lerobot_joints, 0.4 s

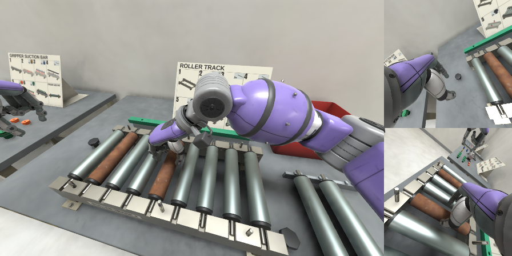R joints 112 27 -72 115 80 -69 9, 430 69 906, 0 0 -100, 22 97 0, 26, tips 15 18 124, 15 75 125, 6 44 74, -10 40 66. L joints 133 91 -74 114 86 -79 23, 458 405 1012, 0 0 -100, -100 0 0, 26, tips 15 -18 124, 15 -76 125, 7 -43 74, -10 -40 66. Torso joints 312. Base. Head 0 39. Camera 202 0 1204, 78 0 -63, 0 -100 0
{"right_j1.pos": 111.6, "right_j2.pos": 27.3, "right_j3.pos": -71.8, "right_j4.pos": 115.1, "right_j5.pos": 80.1, "right_j6.pos": -69.1, "right_j7.pos": 8.6, "right_grip.pos": 27, "right_thumb_x.pos": 15.5, "right_thumb_y.pos": 17.8, "right_thumb_z.pos": 124.3, "right_index_x.pos": 15.5, "right_index_y.pos": 74.8, "right_index_z.pos": 125.4, "right_middle_x.pos": 6.4, "right_middle_y.pos": 43.5, "right_middle_z.pos": 73.9, "right_ring_x.pos": -9.9, "right_ring_y.pos": 40.1, "right_ring_z.pos": 65.8, "left_j1.pos": 133.5, "left_j2.pos": 91.4, "left_j3.pos": -74.1, "left_j4.pos": 114.3, "left_j5.pos": 85.9, "left_j6.pos": -79.3, "left_j7.pos": 23.3, "left_grip.pos": 27, "left_thumb_x.pos": 14.9, "left_thumb_y.pos": -18.4, "left_thumb_z.pos": 124.4, "left_index_x.pos": 15.1, "left_index_y.pos": -75.7, "left_index_z.pos": 125.0, "left_middle_x.pos": 6.5, "left_middle_y.pos": -43.3, "left_middle_z.pos": 74.1, "left_ring_x.pos": -10.2, "left_ring_y.pos": -40.3, "left_ring_z.pos": 66.1, "t1.pos": 311.8, "forward.pos": 0.0, "left.pos": 0.0, "turn_left.pos": 0.0, "pan.pos": 0.0, "tilt.pos": 38.9}

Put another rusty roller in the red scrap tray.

{"right_j1.pos": 110.6, "right_j2.pos": 27.4, "right_j3.pos": -72.4, "right_j4.pos": 115.2, "right_j5.pos": 78.9, "right_j6.pos": -68.5, "right_j7.pos": 8.3, "right_grip.pos": 28, "right_thumb_x.pos": 15.3, "right_thumb_y.pos": 17.9, "right_thumb_z.pos": 124.3, "right_index_x.pos": 15.4, "right_index_y.pos": 74.6, "right_index_z.pos": 125.4, "right_middle_x.pos": 6.4, "right_middle_y.pos": 43.5, "right_middle_z.pos": 74.1, "right_ring_x.pos": -9.9, "right_ring_y.pos": 40.0, "right_ring_z.pos": 65.9, "left_j1.pos": 133.4, "left_j2.pos": 91.4, "left_j3.pos": -74.1, "left_j4.pos": 114.3, "left_j5.pos": 85.9, "left_j6.pos": -79.3, "left_j7.pos": 23.3, "left_grip.pos": 27, "left_thumb_x.pos": 14.9, "left_thumb_y.pos": -18.5, "left_thumb_z.pos": 124.4, "left_index_x.pos": 15.1, "left_index_y.pos": -75.8, "left_index_z.pos": 125.0, "left_middle_x.pos": 6.5, "left_middle_y.pos": -43.3, "left_middle_z.pos": 74.2, "left_ring_x.pos": -10.2, "left_ring_y.pos": -40.3, "left_ring_z.pos": 65.6, "t1.pos": 311.8, "forward.pos": -0.1, "left.pos": 0.2, "turn_left.pos": 0.0, "pan.pos": 0.0, "tilt.pos": 38.9}
